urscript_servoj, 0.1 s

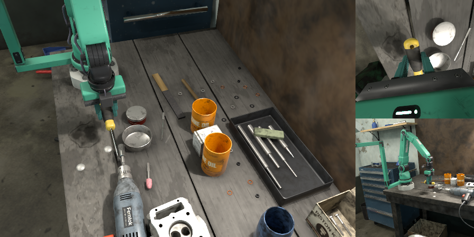R joints -1 7 134 44 -1, 284 4 87, -10 0 -100, -3 100 0, 33. Camera 973 -30 771, -65 24 -72, 31 95 3
servoj([-0.0152, 0.1244, 2.3448, 0.7719, -0.0124])
rq_move(179)

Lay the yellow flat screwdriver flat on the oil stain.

servoj([0.1755, 0.1083, 2.4812, 0.6559, -0.2125])
rq_move(255)
